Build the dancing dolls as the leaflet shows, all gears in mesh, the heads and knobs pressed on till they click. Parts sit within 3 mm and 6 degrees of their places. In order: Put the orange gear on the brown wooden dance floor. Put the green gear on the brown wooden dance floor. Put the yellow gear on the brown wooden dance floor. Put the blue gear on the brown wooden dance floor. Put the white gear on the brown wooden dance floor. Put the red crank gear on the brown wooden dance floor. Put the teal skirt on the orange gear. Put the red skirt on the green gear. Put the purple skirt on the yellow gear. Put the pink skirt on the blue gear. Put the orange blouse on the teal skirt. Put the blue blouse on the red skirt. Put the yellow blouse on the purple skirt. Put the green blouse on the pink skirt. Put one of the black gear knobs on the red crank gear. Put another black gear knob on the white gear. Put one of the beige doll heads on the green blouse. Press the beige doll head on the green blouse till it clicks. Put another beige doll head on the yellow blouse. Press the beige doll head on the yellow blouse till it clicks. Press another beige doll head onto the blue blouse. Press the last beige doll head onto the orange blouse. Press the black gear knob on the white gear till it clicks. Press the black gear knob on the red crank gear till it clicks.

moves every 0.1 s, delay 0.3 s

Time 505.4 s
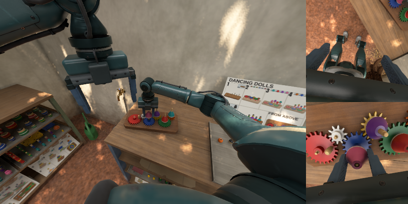C539 R496620362500600500600500496042e563568327 L474547305500600500593500537110e409515275

R500505501
R500505501
R500506500
R500505500
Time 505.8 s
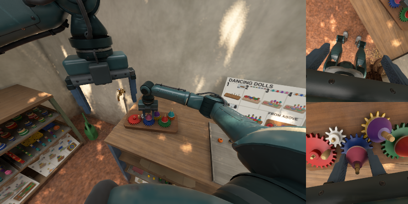C539 R496624362500600500600500496042e562569327 L474547305500600500593500537110e409515275

R500505500
hold
hold
hold
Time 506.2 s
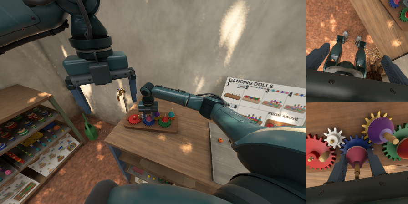C539 R496626362500600500600500496042e562570327 L474547305500600500593500537110e409515275

R500501500500500500514
R500501500500500500511
hold
hold
hold
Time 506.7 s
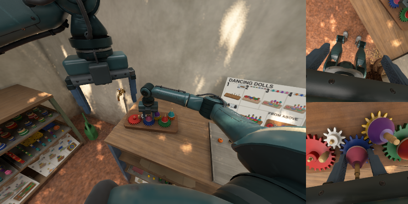C539 R496626362500600500600500496052e562570327 L474547305500600500593500537110e409515275

hold
R500497500
R500492500
R500485500
R499479500
R499473500
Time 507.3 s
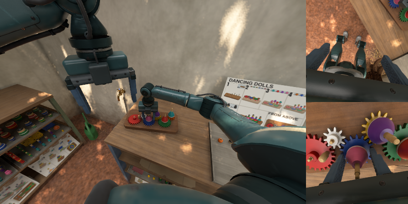C539 R496625362500600500600500496053e562569327 L474547305500600500593500537110e409515275

R500469501
R501471500
R503475499
R508482498
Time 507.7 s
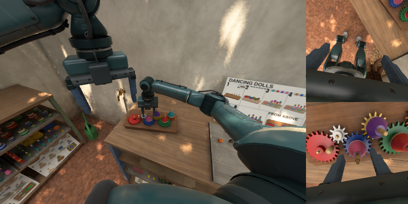C539 R496614362500600500600500496053e563565328 L474547305500600500593500537110e409515275

R515489496500500500503
R523497493
R530502490500500500496e532499493
R538504488500499500500
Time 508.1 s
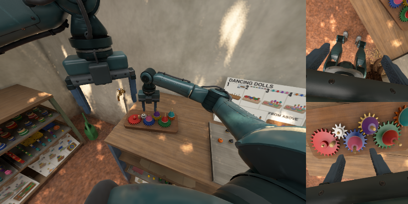C539 R500605361500600500600500496055e566563328 L474547305500600500593500537110e409515275

R543503486499498500500
R547503485499498500500
R550503484500498500496
R549503484500498500500
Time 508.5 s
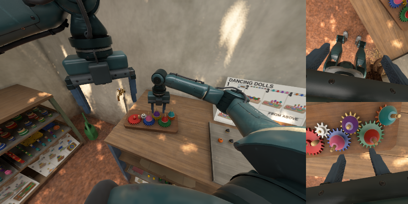C539 R513606357500600500600500497051e577562325 L474547305500600500593500537110e409515275

R548503484499497500500
R546505485499497500500
R546507486500498500497
R548507485500498499500
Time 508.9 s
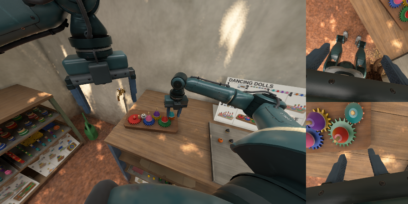C539 R533607350499600500600501500047e597560315 L474547305500600500593500537110e409515275

R549505484499497499500
R548505484499497500500
R548506486500498500496
R549507485500498500500
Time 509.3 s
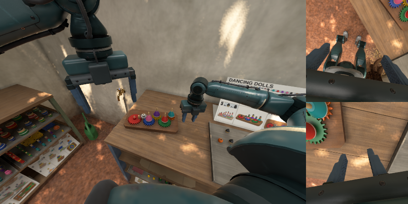C539 R557610342500600500600500505044e617550297 L474547305500600500593500537110e409515275

R549506484500498500500
R547505484
R543504486500499500500e507477470
R539507487
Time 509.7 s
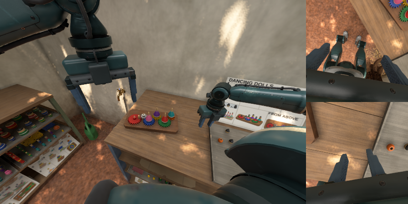C539 R577613335500600500600500508040e625537281 L474547305500600500593500537110e409515275

R533512489500499500503
R524520491
R516525494500500499497
R509528497
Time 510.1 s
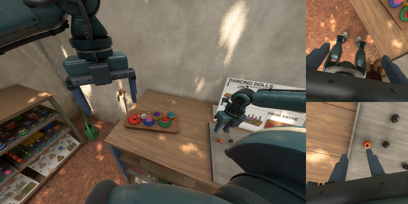C539 R594617329499600500600501509041e627529270 L474548305500600500593500537110e409515275

R503527500
R500524501
R499519501
R499515501
